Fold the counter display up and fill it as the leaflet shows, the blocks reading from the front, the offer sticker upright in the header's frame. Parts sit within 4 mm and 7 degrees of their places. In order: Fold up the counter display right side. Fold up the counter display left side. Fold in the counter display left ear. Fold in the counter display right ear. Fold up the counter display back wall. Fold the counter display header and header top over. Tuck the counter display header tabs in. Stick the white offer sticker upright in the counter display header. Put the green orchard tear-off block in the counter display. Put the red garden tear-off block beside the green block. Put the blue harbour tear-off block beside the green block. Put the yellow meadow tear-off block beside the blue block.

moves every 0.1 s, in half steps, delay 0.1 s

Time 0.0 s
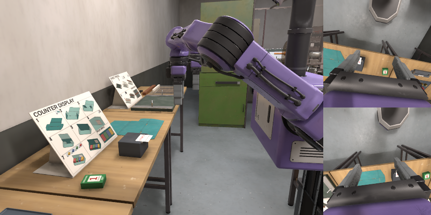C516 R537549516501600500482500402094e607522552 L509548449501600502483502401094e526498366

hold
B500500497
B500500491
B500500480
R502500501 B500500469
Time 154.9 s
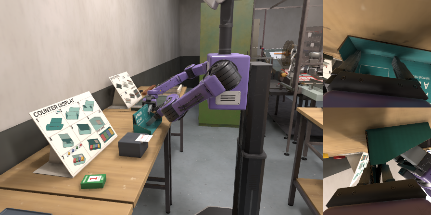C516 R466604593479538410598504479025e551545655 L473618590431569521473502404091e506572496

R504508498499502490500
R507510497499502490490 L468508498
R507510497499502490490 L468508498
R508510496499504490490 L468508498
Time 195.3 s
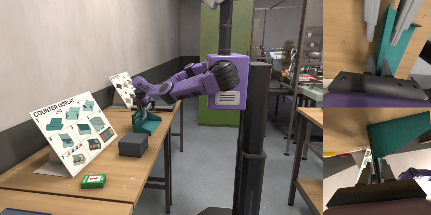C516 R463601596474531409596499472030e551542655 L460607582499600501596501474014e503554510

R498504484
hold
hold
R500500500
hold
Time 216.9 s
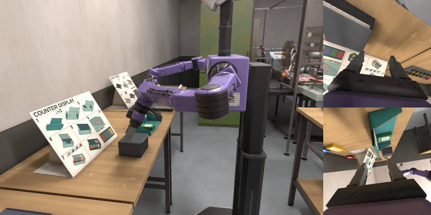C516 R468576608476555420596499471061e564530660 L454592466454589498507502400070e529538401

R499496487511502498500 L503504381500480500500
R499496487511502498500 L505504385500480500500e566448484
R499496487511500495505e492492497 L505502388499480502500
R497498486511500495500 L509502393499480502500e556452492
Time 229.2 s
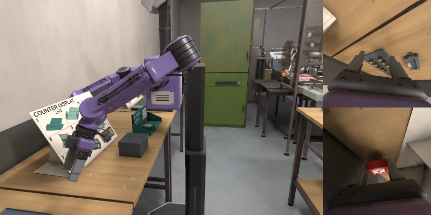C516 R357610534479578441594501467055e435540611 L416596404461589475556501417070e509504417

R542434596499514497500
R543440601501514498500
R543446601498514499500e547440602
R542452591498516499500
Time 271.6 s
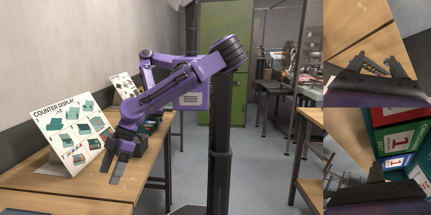C516 R488617576512590543404499528000e471515618 L448596398461589475556501417070e542505412

hold
R506484499
R511462498500498500500
R508428498500492500500
R500400500500486500500
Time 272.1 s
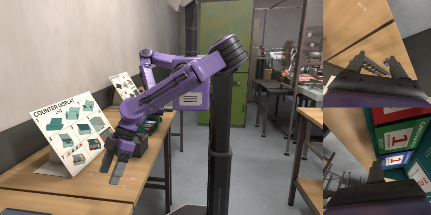C516 R489614576511590543404499528000e472514619 L448596398461589475556501417070e542505412

R489380502500482500500
R481378504501478498500
R471394507501472498500
R458418508501466498514
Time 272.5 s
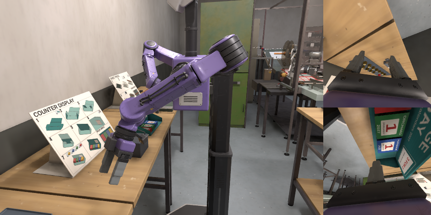C516 R487596577507590543402499518000e477502623 L448596398461589475556501417070e542505412

R441440509501460498509
R423452506501456498511
R409460506503454499500
R397466506502452501510
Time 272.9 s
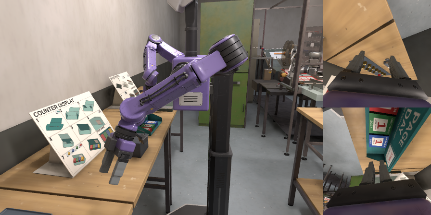C516 R480586578499590544400500500017e484492625 L448596398461589475556501417070e542505412

R392474507502452501500
R390480506500452500510
R393488508500454500500
R399494507500454500510
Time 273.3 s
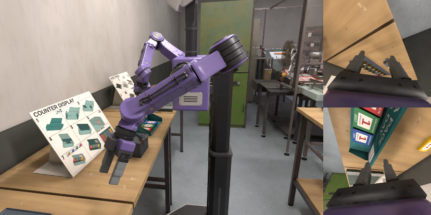C516 R461582579487590542405500470037e487488625 L448596398461589475556501417070e542505412

R403500507501454503500
R409504506501452503510
R409508506501452503500
R407510505500452500511
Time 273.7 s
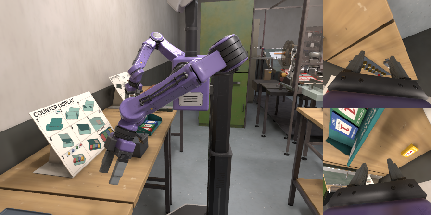C516 R445581580476589538415500447057e487489625 L448596398461589475556501417070e542505412

R407512505500454500500
R407516505500454500510
R406518507499454502500
R406520507499452502511
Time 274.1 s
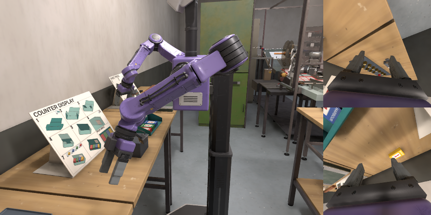C516 R430583582468590531432500427078e486491626 L448596398461589475556501417070e542505412

R402524506499452502500
R399530507500454500505
R398546509500456500500
R397562510500456500500
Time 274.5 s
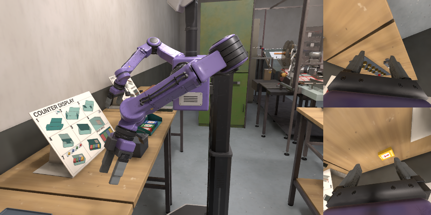C516 R415587583461590521453501412094e483497628 L448595398461589475556501417070e542505412

R400576510499458502500
R404580510499462502500
R420574509499468502500
R436562505499474502500
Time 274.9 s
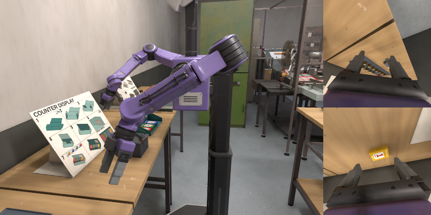C516 R398598585458590512474501404094e477507627 L448596398461589475556501417070e542505412

R460540502
hold
hold
R500502500
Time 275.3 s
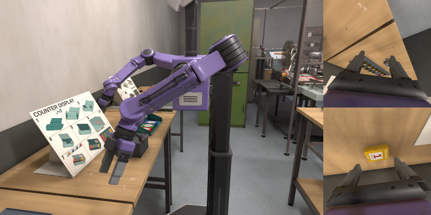C516 R392605585456590508483500402094e474515625 L448596398461589475556501417070e542505412

hold
hold
R497508501
R494514498
R489526498
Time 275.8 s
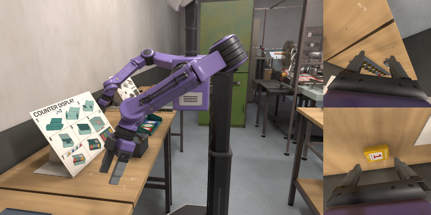C516 R392605586456589508483500402094e474515625 L448596398461589475556501417070e542505412

R487536498
R486542500498500499500
R484544502
R486546503
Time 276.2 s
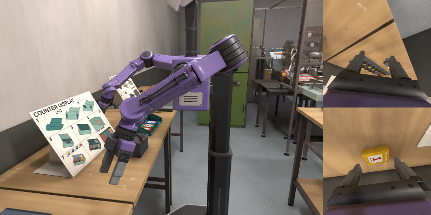C516 R390610585456590508483500402094e472519623 L448596398461589475556501417070e542505412

R487546501
R490538501
R493530500
hold
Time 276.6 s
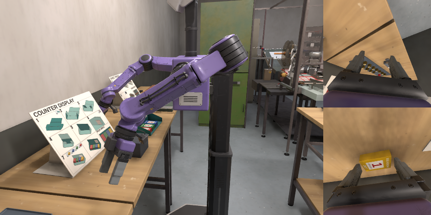C516 R388617585457590507483500402094e471524621 L448596398461589475556501417070e542505412

hold
hold
hold
R500500500500500500460
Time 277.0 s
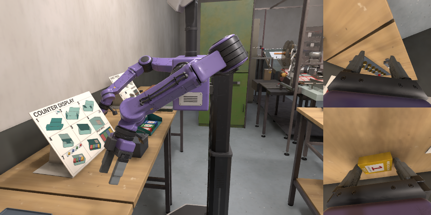C516 R387619585456590507483500402094e470526621 L448596398461589475556501417070e542505412

R500500500500500500460
R500500500500500500460
R500500500500500500490
R500500500500498500490
R500500500500498500490
hold
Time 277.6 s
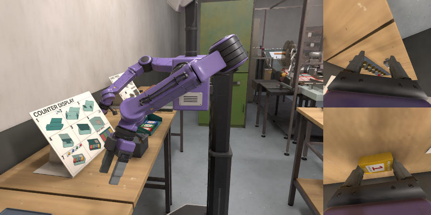C516 R387619585456590508483500402079e470526620 L448596398461589475556501417070e542505412

hold
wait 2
R502482501
R504462501
R506436499500502500500
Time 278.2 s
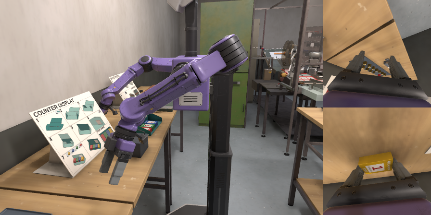C516 R387619585456590507483500401079e470526621 L448596398461589475556501417070e542505412

R511424498500506500500
R516422501500516500500
R526428505500526500500
R534438506500534500500
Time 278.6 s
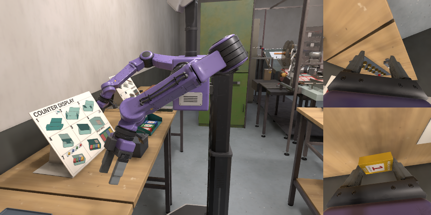C516 R388609585456590508481500402079e472518623 L448596398461589475556501417070e542505412

R542444509500538500500
R550450512500540500500
R558454515500542500500
R564460516500542500500
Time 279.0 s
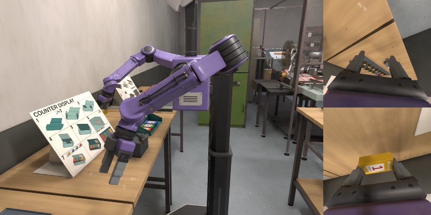C516 R396598587459589517460499409079e475510623 L448596398461589475556501417070e542505412

R567462519501542498500
R568466517501542498500
R568468517501542498500
R568472514501542498500
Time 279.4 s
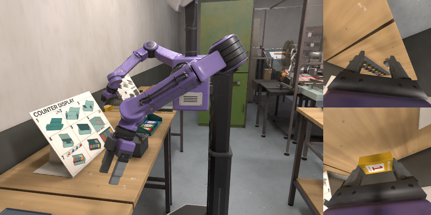C516 R406592589464590526440499420079e478503625 L448596398461589475556501417070e542505412

R569472512500542500500
R567474511500542500500
R568474510500540500500e517478507
R567476509501540498500
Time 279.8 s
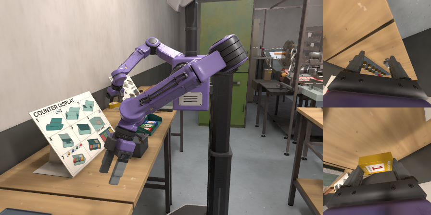C516 R417588591471589534423499436079e481497626 L448596398461589475556501417070e542505412

R568474507501540498500
R570476506501542498500
R572476507500542500500
R575478507500542500500
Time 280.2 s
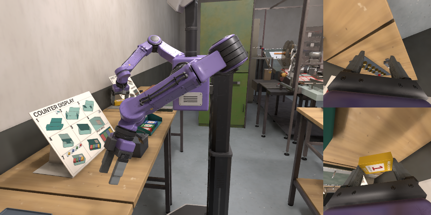C516 R428584591479589539411499454079e484494627 L448596398461589475556501417070e542505412

R576480505500542500500
R579484505499542497500
R580486503499542497500
R584490504501540498500
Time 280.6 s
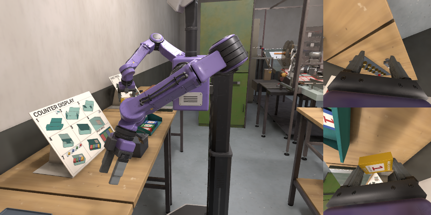C516 R440580592488590543403499476079e487490628 L448596398461589475556501417070e542505412

R591492501500540500500
R605498501500538500500
R621502499500538500500
R638508499501536498500
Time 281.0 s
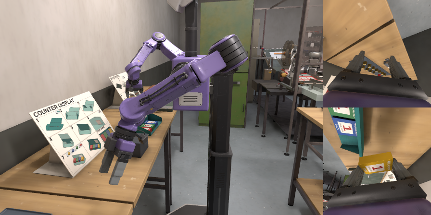C516 R455579592498590544400499497079e491489631 L448596398461589475556501417070e542505412

R646512497501536498500
R639516497499536497500
R622520498499534497500
R588526499499530497500
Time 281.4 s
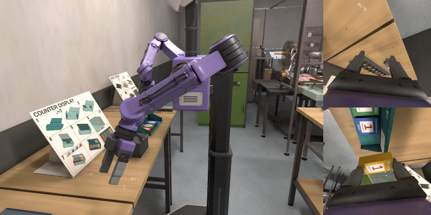C516 R477581591506590544401499517079e494489636 L448596398461589475556501417070e542505412

R556538499501522498500
R524558500500514500500
R509582501
R500604500
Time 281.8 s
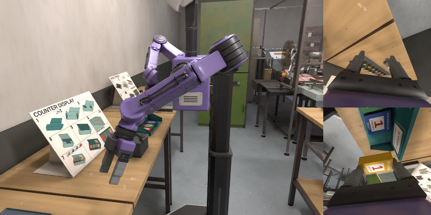C516 R486588591512589543404499528079e493493637 L448595398461589475556501417070e542505412

R497614501
R496606499
R496588499
R497556498
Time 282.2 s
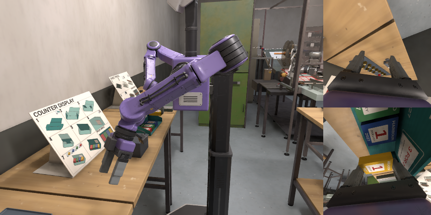C516 R485605591513589543404500529079e483502634 L448596398461589475556501417070e542505412

hold
R500508500
hold
hold
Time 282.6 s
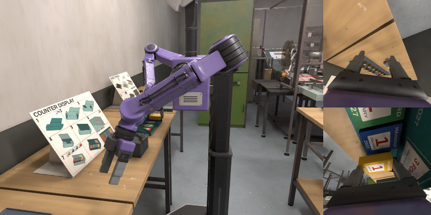C516 R485611591512590543404499529079e480507632 L448596398461589475556501417070e542505412

R500500500
R502502501
R501504506
R502508508
R502510511
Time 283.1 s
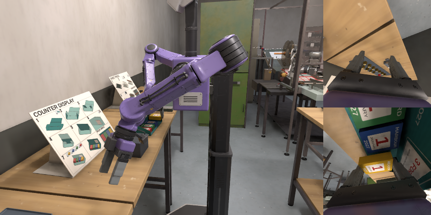C516 R485611591512590543404499529079e480507632 L448596398461589475556501417070e542505412

R502512508
R501512506
R500514500
R500514500
